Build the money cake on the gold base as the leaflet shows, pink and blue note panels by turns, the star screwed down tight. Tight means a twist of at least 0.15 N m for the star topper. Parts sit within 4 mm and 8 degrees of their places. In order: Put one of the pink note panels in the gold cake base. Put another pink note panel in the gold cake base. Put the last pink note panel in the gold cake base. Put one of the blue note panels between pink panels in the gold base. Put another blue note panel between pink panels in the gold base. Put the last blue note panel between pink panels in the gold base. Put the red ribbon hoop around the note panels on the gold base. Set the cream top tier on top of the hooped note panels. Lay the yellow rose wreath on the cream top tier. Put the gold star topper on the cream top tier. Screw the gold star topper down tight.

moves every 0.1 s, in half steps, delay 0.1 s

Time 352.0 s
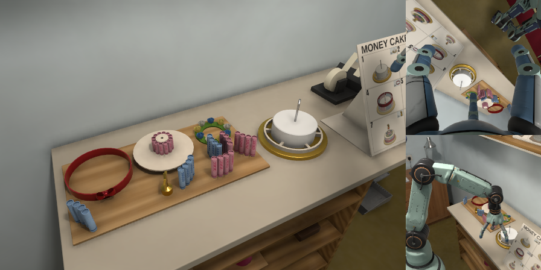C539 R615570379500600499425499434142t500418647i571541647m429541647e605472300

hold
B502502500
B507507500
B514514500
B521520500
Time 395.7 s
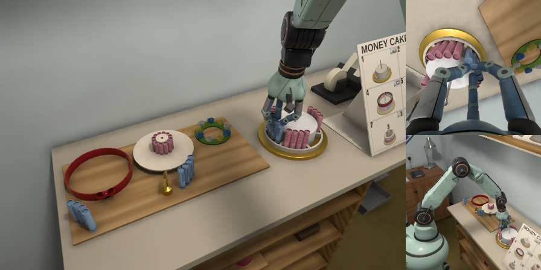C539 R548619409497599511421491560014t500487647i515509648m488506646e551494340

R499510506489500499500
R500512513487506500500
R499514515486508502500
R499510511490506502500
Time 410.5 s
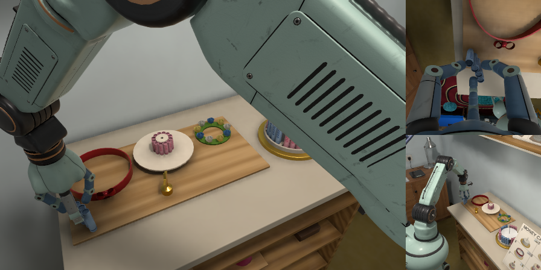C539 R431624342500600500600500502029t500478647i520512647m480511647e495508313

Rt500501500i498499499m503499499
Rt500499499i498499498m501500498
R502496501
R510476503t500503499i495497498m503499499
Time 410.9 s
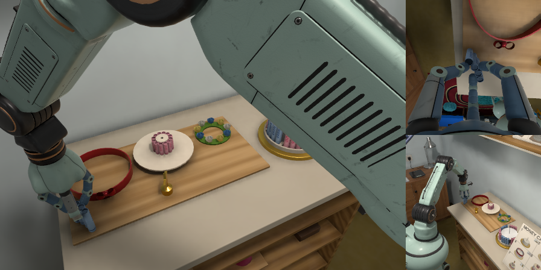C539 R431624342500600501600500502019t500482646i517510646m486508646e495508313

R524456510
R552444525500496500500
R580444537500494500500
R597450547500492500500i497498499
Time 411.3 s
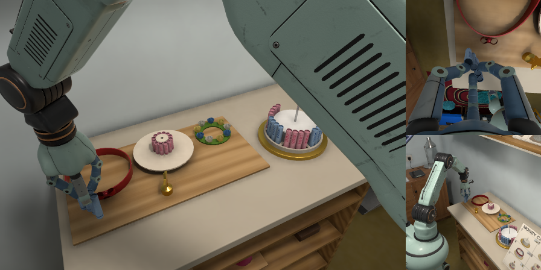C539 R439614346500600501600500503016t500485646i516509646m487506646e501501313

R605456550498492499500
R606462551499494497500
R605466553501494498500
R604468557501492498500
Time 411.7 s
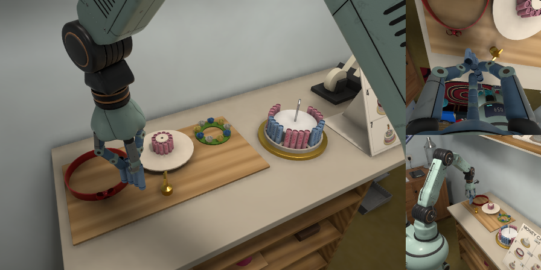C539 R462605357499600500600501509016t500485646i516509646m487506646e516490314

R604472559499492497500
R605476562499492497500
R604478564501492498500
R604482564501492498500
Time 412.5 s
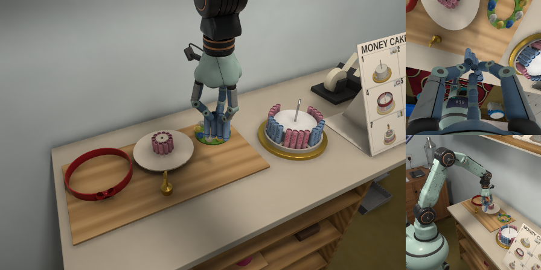C539 R508596384499600500598501521015t500485646i516509646m487506646e537482318

R599502574501492498500i496498499
R597506578501492498500
R594508579501492498500
R593512581501492498500
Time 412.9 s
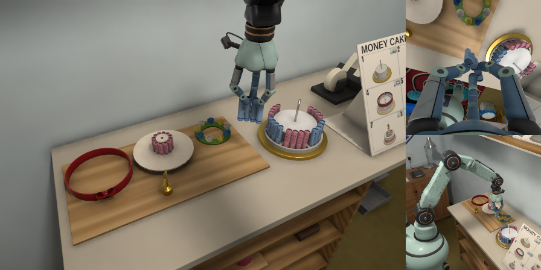C539 R529596401499600500597501526015t500485646i516509647m487506646e544485327

R593516581501492498500
R591520581501494498500
R588522582501494498500
R583526579503492499500
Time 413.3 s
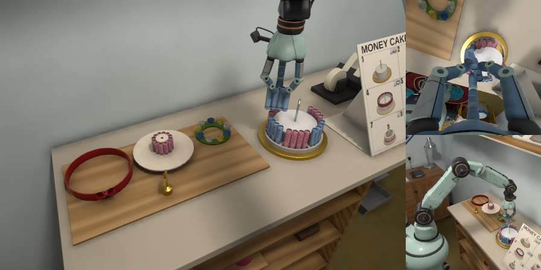C539 R550600418499600499595501531015t500485646i515509647m487506646e551494340

R574530570503492499500
R553532550
R532532530
R513520514
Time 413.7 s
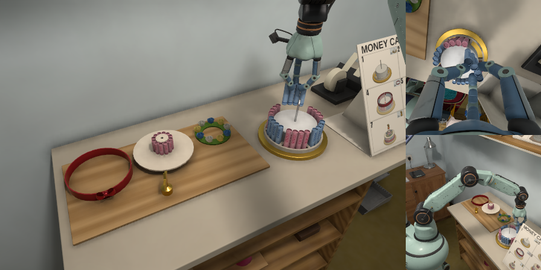C539 R564606431499600499593501535015t500485646i515509647m487506646e559506351

R502506505
hold
hold
hold
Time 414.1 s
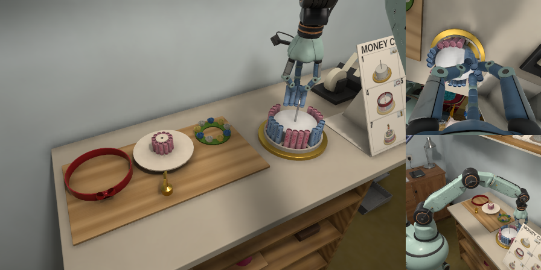C539 R565608433500600500594500535015t500485646i515509647m487506646e560509353

hold
R504510500508494502500
R508524502513490505500
R508538502505490512500
R507550499498492517500
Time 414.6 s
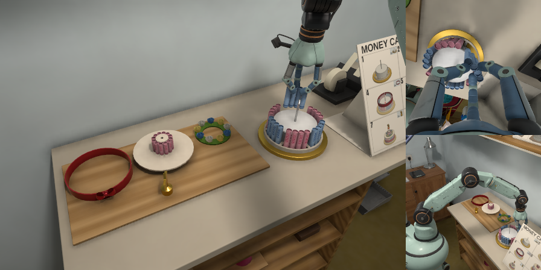C539 R565611433498600505592500539015t500485646i515509647m487506646e560507352

R506544501498494512500
R503528499500500504500
R504512497499510497500
R505504496499518493500
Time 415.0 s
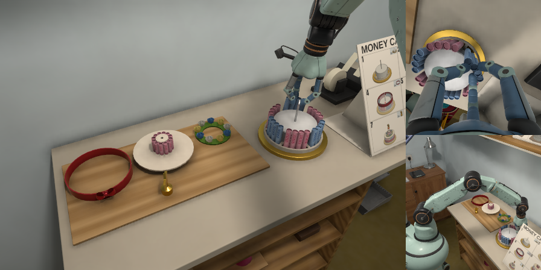C539 R566619433489599504590508542015t500485646i515509647m487506646e563512356

R499506497500512491500
R494510499501502489500i496498498m501501500
R488514501503494486500
R485512499506492485500
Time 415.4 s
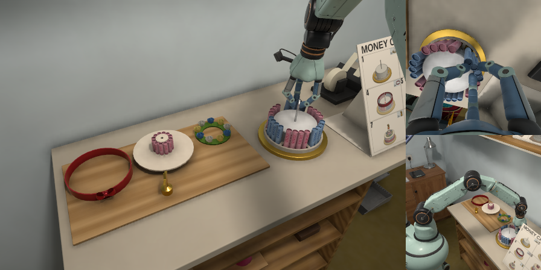C539 R566621432496600504594502535015t500485646i515509647m487506646e561512355

R489508499
R498502499502498496500
hold
hold
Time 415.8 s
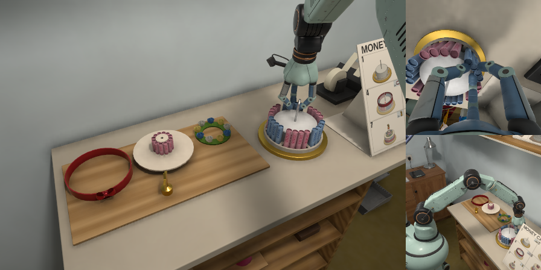C539 R565623432503600507592495539015t500485646i515509647m487506646e558512355

Ri497498499
Ri499499500m501500500
Rt500499500i501501500m499501500
Rt500496500i503502500m497502500
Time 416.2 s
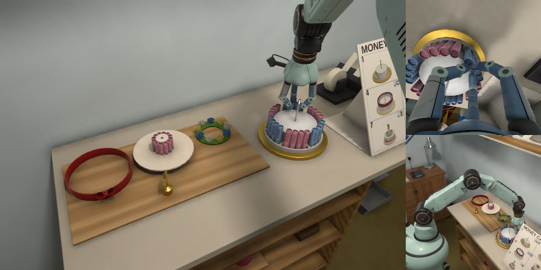C539 R565623432503600507592494539016t500485646i516509647m487506646e558512355

Rt500494500i504503499m495503500
Rt500492501i506503500m493505501
Ri503502500
hold
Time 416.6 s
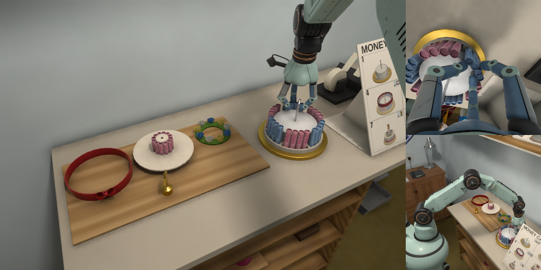C539 R565623432503600507592494539028t500478646i520512647m482510646e558512355

hold
Rm499501500
R500494500
R500470500
R498442499
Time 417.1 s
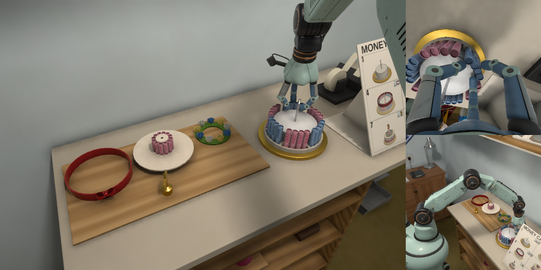C539 R565622432503600507592494539032t500476647i521512647m479512647e558511355

R489420494
R473416488t500494500i505503500m495503500
R441430476t500482500i515509500m485509500
R410452464497500501500t500471500i525514500m475514500
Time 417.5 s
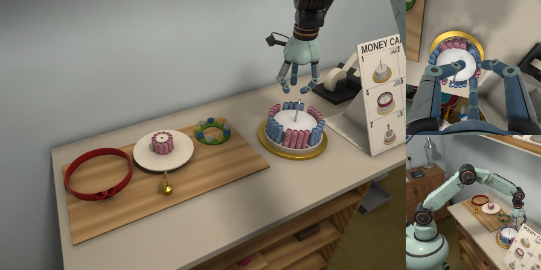C539 R561605431503600508592494539038t500473647i523514647m477513647e557503349

R392478457t500465500i531518500m469518500
R386498454497498501500t500462500i534519500m466519500
R385508453t500472500i528516499m472516499
R383508452t500486500
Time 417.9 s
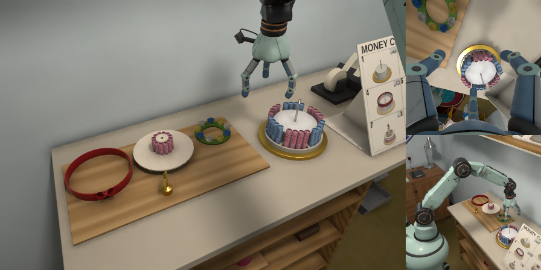C539 R537601421503600506592495540123t500429648i560535648m440534648e547497342

R383512452496500503500t500492499
R382512454496498503500
R384514455t500498499
R385514453498498504500
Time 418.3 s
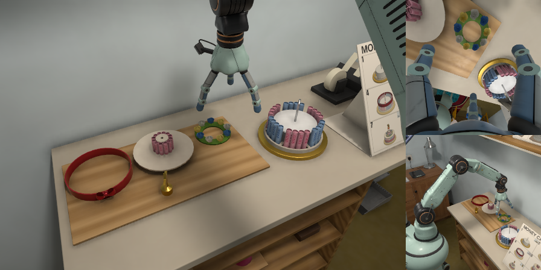C539 R511604411503600505591496540142t500417647i571541646m429541646e536496337

R385514453496498503500
R385514453
R384514455
R385514453498498504500
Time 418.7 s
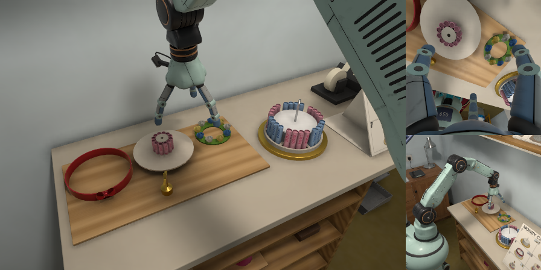C539 R485607400502600503591497541142t500418646i571541647m429541646e525499334

R386516454
R384516455496498503500
R382516454
R385516453
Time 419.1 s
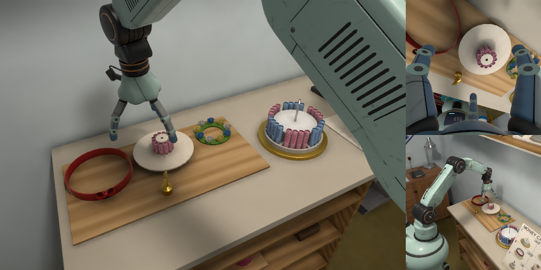C539 R460610390501600501590498543142t500418646i571541647m429541646e513505332

R385518453
R390520456498498504500
R414522466
R442522476
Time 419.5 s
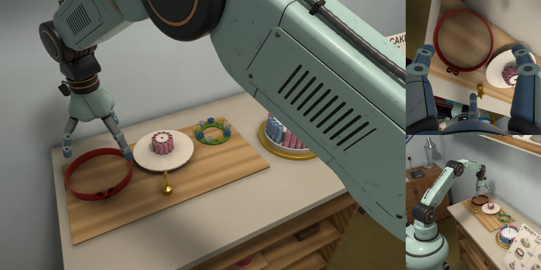C539 R435614380501600501590499543142t500418646i571541647m429541646e500517329

R473514488499500502500
hold
hold
hold
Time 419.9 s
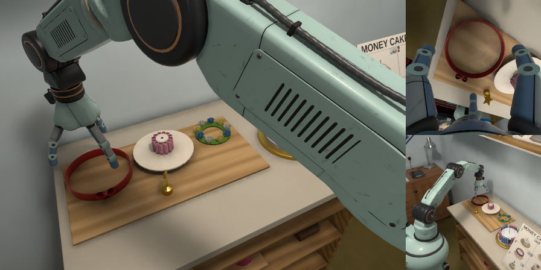C539 R430617378500600500590500543142t500418646i571541647m429541646e495523329

Rt500499499i501501499m499501499
Rt500491496i508504496m492505496
Rt500482488i516509489m484510489
Rt500476483i521512485m479512485
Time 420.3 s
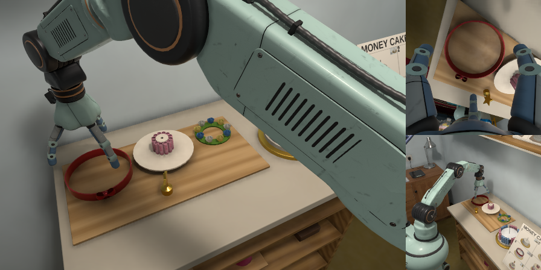C539 R430617378500600500590500543142t500413644i575544644m425544644e495523329

Rt500480485i517510486m483510486
Rt500490491
hold
Ri502501498m498501498
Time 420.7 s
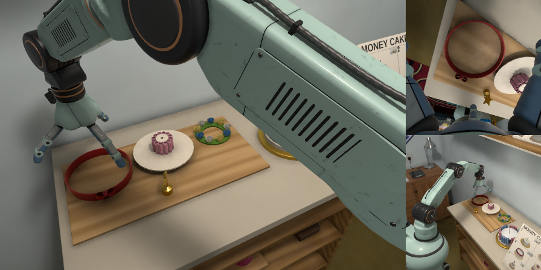C539 R430617378500600500590500543142t500391628i594554630m406555630e495523329

hold
R499512502t500505504i495497503m505497503
R500532504i495497503
R499552506500498500500t500505504i495497504m505497504
R500564504i499500501m501499501
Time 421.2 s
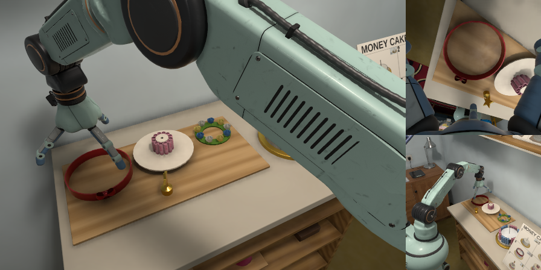C539 R430620378500600500590500543142t500394630i590552632m410552632e495525329

R500560504t500504503i495497504m505497504
R499552502t500501500i500500499m500500499
R500536500t500503502i497498502m503498502
R500516500t500504503i498499501m503499502
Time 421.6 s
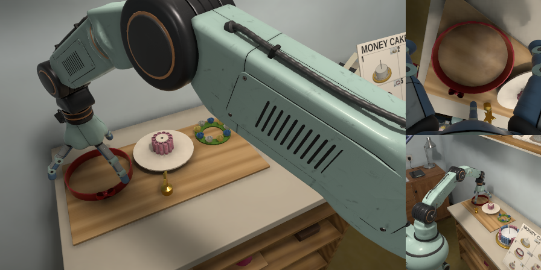C539 R430633379500600500590500544142t500398633i587550635m413550635e493532331

Rt500510508i490494508m510494508
R500500500t500510508m511494509
Rt500510507i489494508m510494508
Rt500510506i490494507m510494506
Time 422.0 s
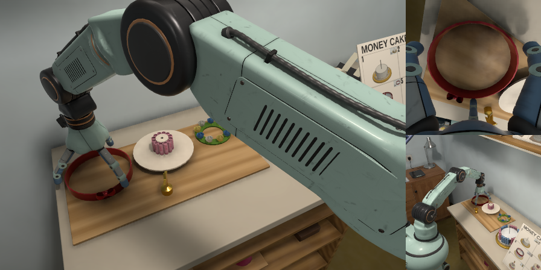C539 R430635379500600500590500544142t500407639i581547640m420546640e492533331

Rt500509505i490494505m500500499
Rt500499499i498499501m506497503
Rt500500499i496498501m508495504
Rm509494505
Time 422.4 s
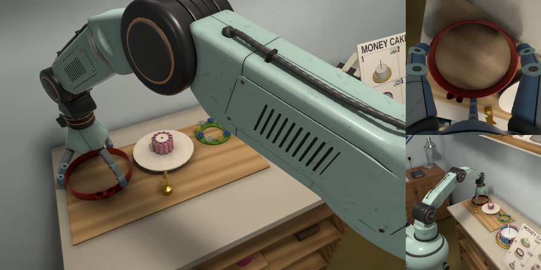C539 R430634379500600500590500544142t500411643i576544643m423545642e492533331

R500484500t500502501m507496504
R500456500t500503501m506497503
R500430500
R501412498
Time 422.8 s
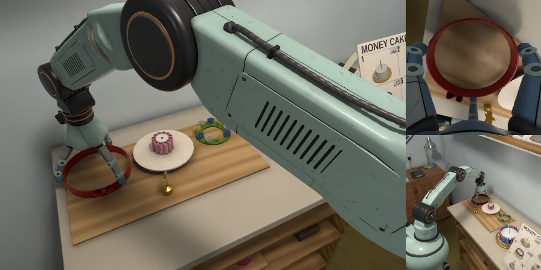C539 R430630379500600500590500544142t500409641i577544642m424543644e493531331

R504404500
R510404503
R529414509498492499500
R561428516498480499500
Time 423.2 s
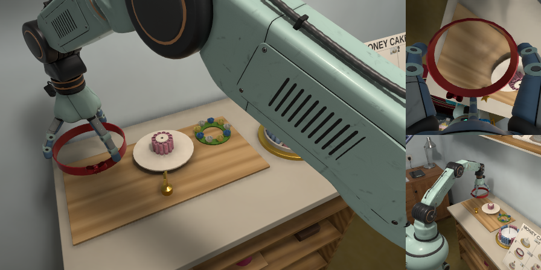C539 R431610380499600500590500544142t500409641i577544642m424544644e497520328

R593450526501470498500
R610478531501464498500
R617496535500460500500i496498502m504497502
R619500535498460499500
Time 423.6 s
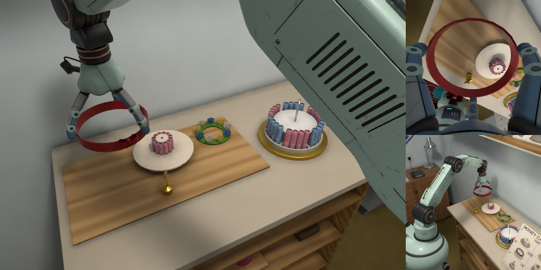C539 R449599384500600501579500562142t500409641i577544642m424543644e509505328

R618500533499462497500
R620500534501462498500
R619500535501462498500
R619500535501462498500t500504502
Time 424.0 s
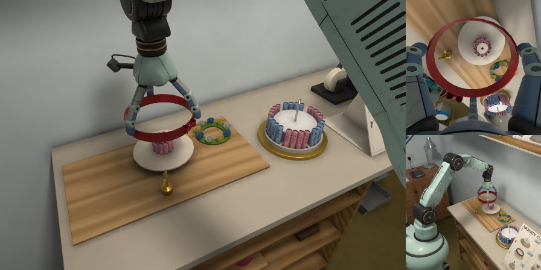C539 R475599392499600500557500582142t500409641i577544642m424543644e522496329

R622500535501462498500
R620500534499462497500
R619500535499462497500
R617500535501462498500
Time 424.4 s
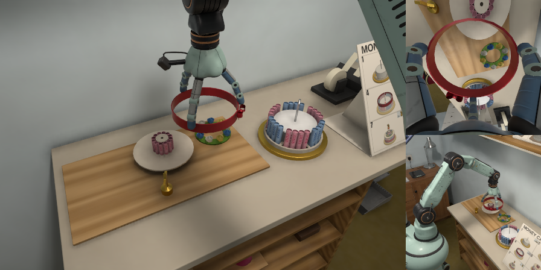C539 R502599400499600500531500595142t500410641i577544642m424543644e533491331

R620500534501460498500
R620500534501462498500
R619500535501462498500
R619500535501462498500
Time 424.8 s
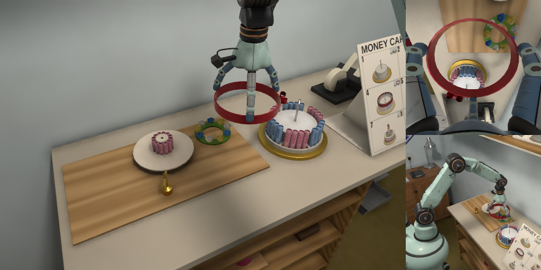C539 R528599407499600500502500600142t500410641i577544642m424543644e544490334

R616506534499460497500
R609518533500458496500
R586534525502468496500
R559548517501482498500
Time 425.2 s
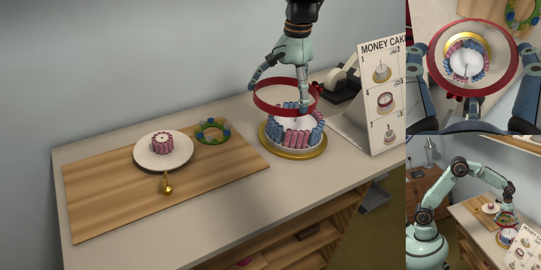C539 R553601414499600500472500596142t500410641i577544642m424543644e553493339

R531554510
R513556505
R505542503i497497502m504498502
R502520501
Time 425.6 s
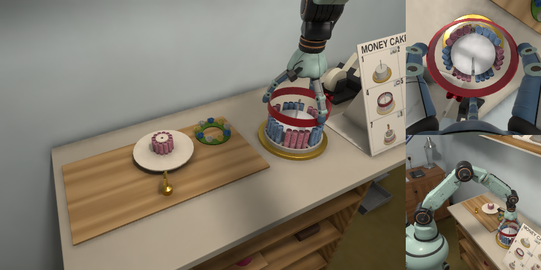C539 R562612417500600500464500593142t500410641i577544642m424543644e557499345

hold
hold
hold
R495502497509500496500
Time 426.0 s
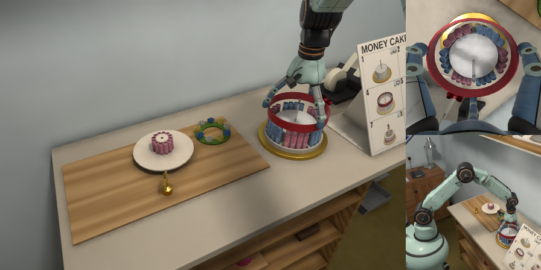C539 R563615417500600500464500593142t500410641i578544642m424544644e557500346

R491504495515500492500
R494504495510498494500
R498508499
R504508505
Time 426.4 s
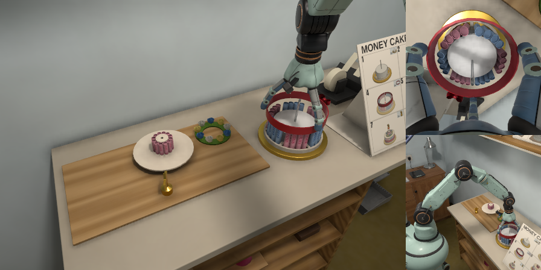C539 R561615416504600507464495593142t500410641i578543642m424544644e555498344

R507506508
R506510505499500502500
R502514501496500503500
R499520502494502503500
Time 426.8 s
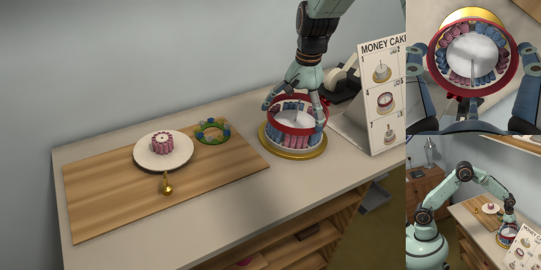C539 R562617417503600507464495593142t500410641i578543642m424544644e556499345

R499528502493500505500
R502540501495500504500
R500546500498500504500
R500540500499500502500
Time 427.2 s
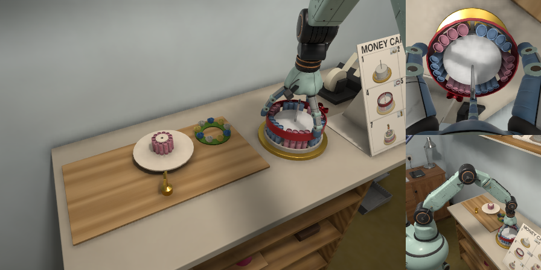C539 R562624417500600502464498593142t500410641i578543642m424544644e557504350

R501526498
R500514500
hold
hold
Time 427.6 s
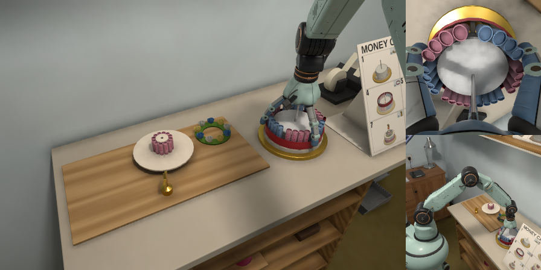C539 R562630417500600501464499593142t500410641i578543642m424544644e557508352

hold
Rt500502501i498499501m502499501
Rt500501500i500501500m500501500
Rt500498498i502501498m498501498
R500498500t500496497i504502497m496502497
Rt500491493i508505493m490506491
